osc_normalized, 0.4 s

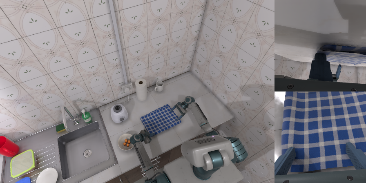R 596 -271 892, 0 67 -74, 100 0 1, 97. L 513 0 887, 7 -83 -56, 100 8 -1, 0. Camera -10 277 2236, 60 -20 -77, -41 -91 -8

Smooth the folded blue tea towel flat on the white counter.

[-0.080, -0.007, -0.003, 0.000, 0.000, 0.000, -0.76, 0.000, 0.000, 0.000, 0.000, 0.000, 0.000, 0.99]
